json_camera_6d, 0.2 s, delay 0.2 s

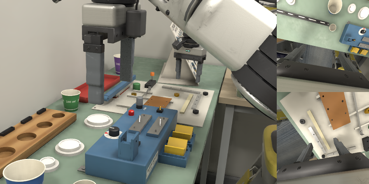R 189 -56 1230, -4 95 32, -85 -20 49, 70. L -39 -13 499, -4 95 32, 31 -29 90, 110. Base. Camera 1261, 4 -95 -32
{"right": {"position": [0.189, -0.056, 1.230], "rotation": [-0.525, 0.254, -0.813, -0.851, -0.197, 0.487], "gripper": 0.070}, "left": {"position": [-0.039, -0.013, 0.499], "rotation": [-0.950, -0.136, 0.281, 0.309, -0.294, 0.904], "gripper": 0.110}, "base": [0.000, 0.000, 0.000]}

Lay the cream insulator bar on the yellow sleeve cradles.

{"right": {"position": [0.213, -0.055, 1.293], "rotation": [-0.317, 0.297, -0.901, -0.948, -0.134, 0.289], "gripper": 0.070}, "left": {"position": [-0.040, -0.013, 0.499], "rotation": [-0.950, -0.136, 0.281, 0.309, -0.294, 0.905], "gripper": 0.110}, "base": [0.000, 0.000, 0.000]}
